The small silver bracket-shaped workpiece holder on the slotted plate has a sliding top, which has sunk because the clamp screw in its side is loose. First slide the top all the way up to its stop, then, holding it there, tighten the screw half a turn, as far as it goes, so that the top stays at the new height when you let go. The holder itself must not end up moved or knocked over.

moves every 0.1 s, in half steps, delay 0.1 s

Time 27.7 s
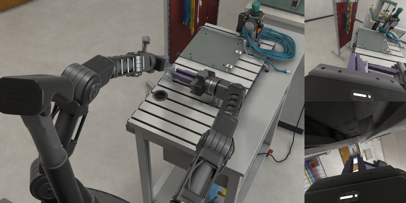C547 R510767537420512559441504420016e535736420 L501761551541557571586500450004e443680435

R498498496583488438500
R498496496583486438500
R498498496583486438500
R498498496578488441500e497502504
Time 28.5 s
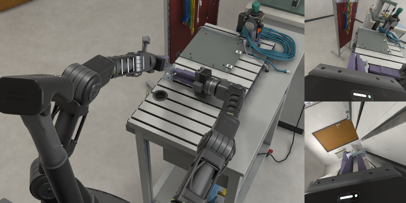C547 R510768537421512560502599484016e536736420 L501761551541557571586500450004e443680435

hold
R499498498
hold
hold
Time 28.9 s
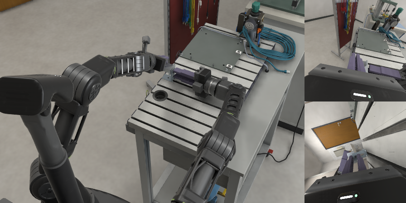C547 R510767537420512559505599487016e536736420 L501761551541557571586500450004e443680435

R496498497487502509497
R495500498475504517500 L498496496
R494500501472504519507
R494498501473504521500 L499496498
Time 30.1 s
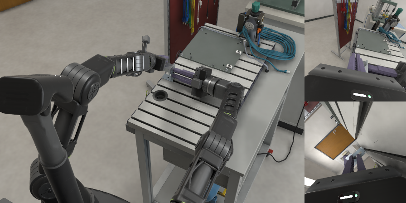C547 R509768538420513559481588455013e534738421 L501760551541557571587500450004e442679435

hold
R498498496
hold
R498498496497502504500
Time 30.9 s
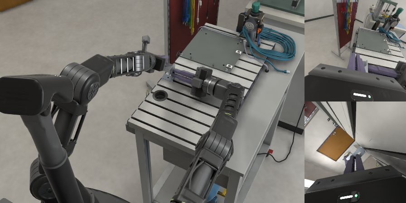C547 R509768538420512559473581447008e535737421 L501761551541557571587500450004e442679435

R499500498451508535500
R499500498466506525500
R498498496482504514500
hold
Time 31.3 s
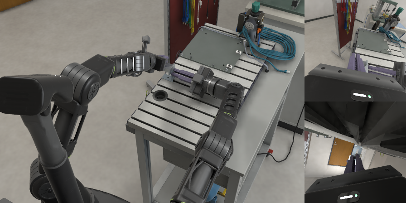C547 R509768538420513559453548426007e534738421 L501761551541557571586501450004e442679435

R499498498498500501500
hold
hold
R501498497 L503498496
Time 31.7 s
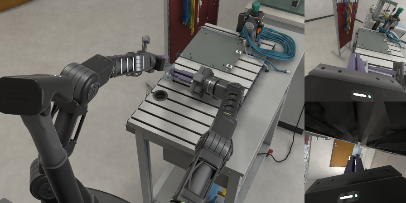C547 R509768538420512559452545425007e534738421 L501761551541557571587500450004e442679435

R504500498500500500514 L504498498500500500516
R502500499500500500513
L499498498
hold
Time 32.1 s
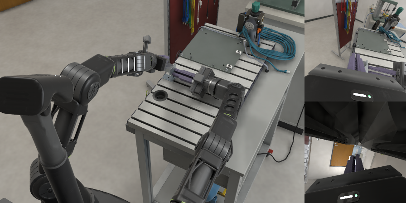C547 R510768538420512559452545425007e534740421 L502761551541557571587501450004e442680436

hold
hold
hold
R505496493 L499492498
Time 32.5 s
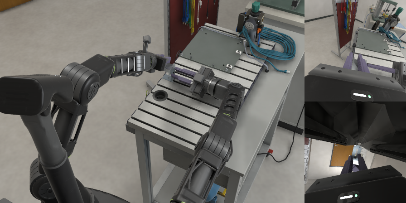C547 R510768538420512559452545425020e534740421 L502761551541557571587501450020e442679436

R511494487 L498482496
R522488477 L493468488
R532480470500500500530 L487454480500500500531
R534470462e521452480 L481446467
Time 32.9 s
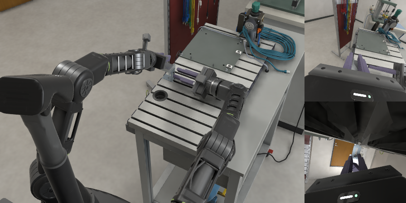C547 R512767536420512559451545425020e536736420 L501757550541557571587501450020e436678437

R531464456e522442473 L473448458
R523456454e529440465 L469454451
R517456455 L469462449
R508466464 L477476460
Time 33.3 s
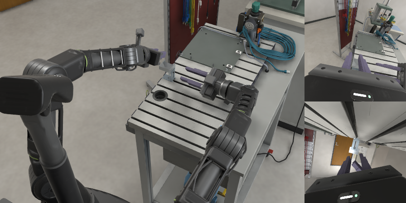C547 R519760527421512559451545425038e542723413 L496745542541557571587501450029e419672433

R500478478 L486488473
R499490489 L493498488
L497500495
hold
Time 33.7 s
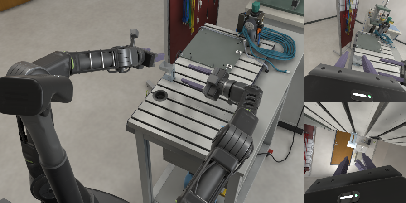C547 R520755522420512559451545425050e544716409 L492742536541557571587501450051e412670429

hold
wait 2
L499496498
hold
hold
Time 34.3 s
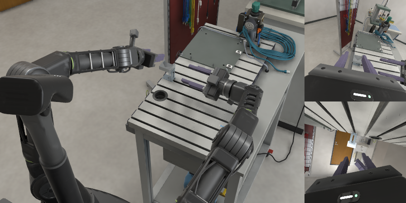C547 R520755522420512559452545425050e544716409 L492742536541557571587501450051e412670429

hold
hold
hold
hold
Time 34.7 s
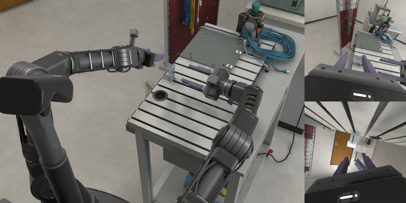C547 R520755522420512559452545425050e544716409 L492742536541557571587500450051e412670429

hold
hold
hold
hold
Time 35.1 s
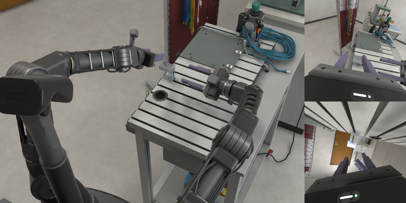C547 R520755522420512559452545425050e544716409 L492742536541557571587500450051e412670429

done
